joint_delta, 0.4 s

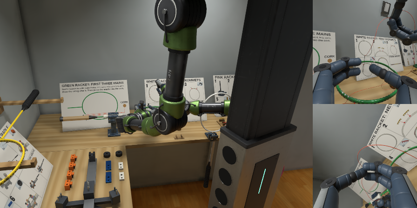R joints -47 -8 90 -139 -47 -78, 530 28 1089, 99 -9 -14, -16 -45 -88, 0, tips 0 -4 128, 12 4 130, -12 5 130. L joints 13 -3 73 90 -92 -20, 526 98 987, 78 -63 0, -63 -78 1, 16, tips 0 17 130, 12 -16 130, -12 -16 130. Torso joints 777. Base. Camera -555 660 1561, 79 -45 -42, -49 -87 3

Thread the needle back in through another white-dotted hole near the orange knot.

Rt500503498i500498499m500498499 L500500500500500500501t500500500i500500500m500501499 B500500500
